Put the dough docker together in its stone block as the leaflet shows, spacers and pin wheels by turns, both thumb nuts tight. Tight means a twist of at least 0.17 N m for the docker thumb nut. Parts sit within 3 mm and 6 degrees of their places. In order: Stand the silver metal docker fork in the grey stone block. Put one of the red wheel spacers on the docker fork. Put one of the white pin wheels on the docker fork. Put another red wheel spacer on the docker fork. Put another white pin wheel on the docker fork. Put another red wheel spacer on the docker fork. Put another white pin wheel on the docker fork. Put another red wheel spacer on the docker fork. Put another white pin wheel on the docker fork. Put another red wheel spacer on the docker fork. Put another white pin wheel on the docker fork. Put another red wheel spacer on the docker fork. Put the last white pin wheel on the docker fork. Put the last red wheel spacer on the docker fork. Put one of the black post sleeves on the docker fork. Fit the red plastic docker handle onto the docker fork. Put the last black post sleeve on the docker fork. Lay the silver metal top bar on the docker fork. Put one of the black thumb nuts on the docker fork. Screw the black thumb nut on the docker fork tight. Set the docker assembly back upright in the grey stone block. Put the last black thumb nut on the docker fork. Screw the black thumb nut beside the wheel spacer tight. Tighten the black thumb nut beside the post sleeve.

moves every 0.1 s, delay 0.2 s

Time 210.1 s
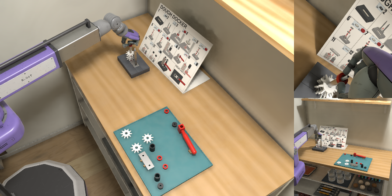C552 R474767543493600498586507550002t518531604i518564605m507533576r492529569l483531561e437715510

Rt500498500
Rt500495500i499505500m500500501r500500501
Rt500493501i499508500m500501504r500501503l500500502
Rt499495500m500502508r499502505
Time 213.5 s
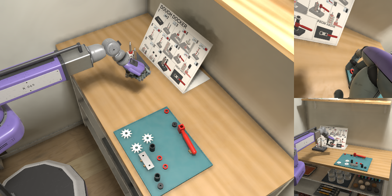C552 R486765480499600500599501489024t516518606i516579605m506536587r491531578l482533570e435714468

R506510458499514500500
R506511457500514500500
R506511456500513500500
R506511455499513500500
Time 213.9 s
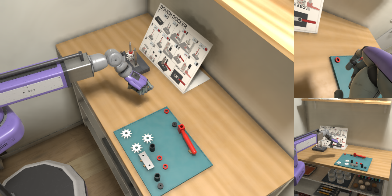C552 R489769463499600500596501471024t516518606i516579605m506536587r491531578l482533570e438718458

R507511455499513500500
R507511456499514500500
R507509457499514500500
R506507458499513499500
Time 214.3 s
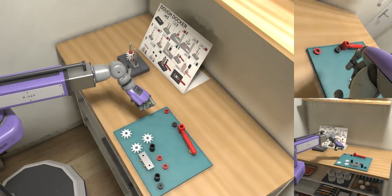C552 R492774445499600501589501454024t516518606i516579605m506536587r491531578l482533570e441722448

R506508459499512499500
R506510462500511500500
R505514468500508500500
R504517476
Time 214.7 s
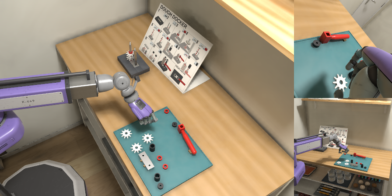C552 R495777428500600500579500439024t516518606i516579605m506536587r491531578l482533570e445725438

R503519482499501500500
R503519485
R502517490
R500516494
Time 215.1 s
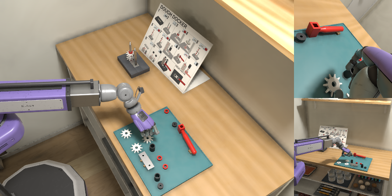C552 R497785418499600500576501435024t516518606i516579605m506536587r491531578l482533570e449730430

R500515498
R500514499
R500509500
hold
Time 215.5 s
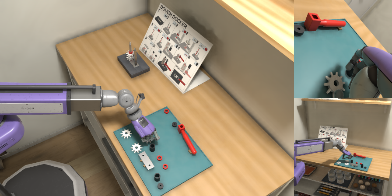C552 R497791416499600500576500435024t516518606i516579605m506536587r491531578l482533570e449736428

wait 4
R499500501
hold
hold
R500499500
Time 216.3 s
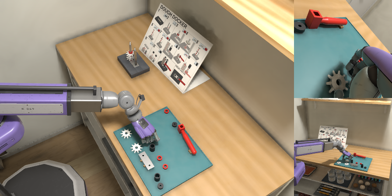C552 R497793416500600500576500435024t516518606i516579605m506536587r491531578l482533570e450738428

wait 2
R498502500
R497505501
R498507501
R499508500
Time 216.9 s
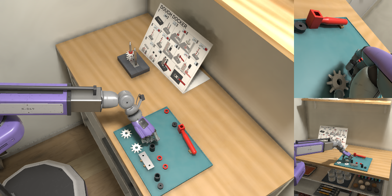C552 R497793416499600500576500435024t516518606i516579605m506536587r491531578l482533570e449739428

R499507500
R499506500
R500504500
hold
